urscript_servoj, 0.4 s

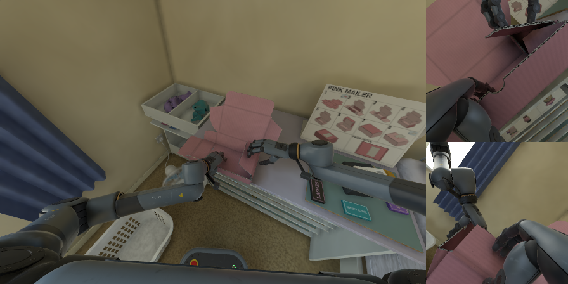R joints 32 84 -66 109 -11 28 70, 491 -162 863, 18 42 -89, 34 82 46, 47, tips 17 15 123, 26 77 125, 6 79 125, -15 79 121. L joints 26 43 -67 114 -2 -51 60, 494 2 763, 19 -10 -98, -85 47 -22, 96, tips 17 13 122, 29 -107 123, 6 -109 124, -18 -107 121. Torso joints 608. Base. Head 3 48. Camera 126 3 1362, 67 4 -74, 5 -100 0
servoj([0.5549, 1.4618, -1.1462, 1.9038, -0.1934, 0.4800, 1.2180]) # right
rq_move(131) # right
set_thumb([0.017, 0.015, 0.123]) # right
set_index([0.026, 0.077, 0.125]) # right
set_middle([0.006, 0.079, 0.125]) # right
set_ring([-0.015, 0.079, 0.121]) # right
servoj([0.4512, 0.7418, -1.1725, 1.9922, -0.0387, -0.8880, 1.0480]) # left
rq_move(0) # left
set_thumb([0.017, 0.013, 0.122]) # left
set_index([0.029, -0.107, 0.123]) # left
set_middle([0.006, -0.109, 0.124]) # left
set_ring([-0.018, -0.107, 0.121]) # left
set_torso([0.608])
set_base([0.000, 0.000, 0.0000])
set_head([0.0524, 0.8387])

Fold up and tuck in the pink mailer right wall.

servoj([0.6907, 1.4332, -1.2754, 1.8673, -0.3090, 0.4426, 1.3517]) # right
rq_move(126) # right
set_index([0.026, 0.081, 0.125]) # right
set_ring([-0.016, 0.078, 0.121]) # right
servoj([0.4735, 0.7367, -1.1919, 1.9663, 0.0488, -0.9166, 1.0254]) # left
rq_move(18) # left
set_middle([0.006, -0.075, 0.126]) # left
set_torso([0.607])
set_base([0.000, 0.000, -0.0003])
set_head([0.0554, 0.8383])
